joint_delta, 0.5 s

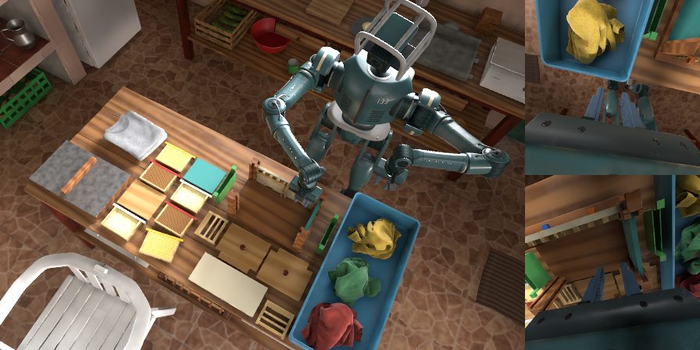R joints 92 13 -86 69 -90 94 -121, 546 -41 235, 2 2 -100, 6 100 2, 30. L joints 119 56 -106 128 -72 87 70, 341 199 272, 0 -1 -100, 0 -100 1, 30. Torso joints 427. Base. Camera 1192 51 1548, -45 -18 -88, -48 88 6

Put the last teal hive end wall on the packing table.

R475382479384485479473503 L500501500500500500500500 B500500500
